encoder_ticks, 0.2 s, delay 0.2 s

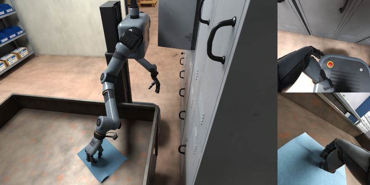R joints -36 11 52 86 -2 -59 72, -60 -719 613, -1 -3 -100, -53 -85 3, 15, tips 17 31 123, 25 62 125, 6 62 124, -13 40 67. L joints -42 16 -21 98 23 -44 45, 153 178 442, -32 -65 -69, -65 -38 66, 96, tips 17 13 122, 29 -106 123, 6 -107 125, -18 -107 121. Torso joints 561. Camera 328 -1198 1501, -18 77 -62, 98 19 -6
1644,2168,2643,3029,2023,1378,2863,15,17,31,123,25,62,125,6,62,124,-13,40,67,1567,2229,1809,3168,2313,1548,2555,96,17,13,122,29,-106,123,6,-107,125,-18,-107,121,561

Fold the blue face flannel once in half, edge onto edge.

1646,2179,2646,3009,2039,1386,2855,25,17,28,123,25,67,124,6,67,124,-13,40,67,1566,2228,1808,3170,2310,1548,2556,96,17,13,122,29,-106,123,6,-107,125,-18,-107,121,561
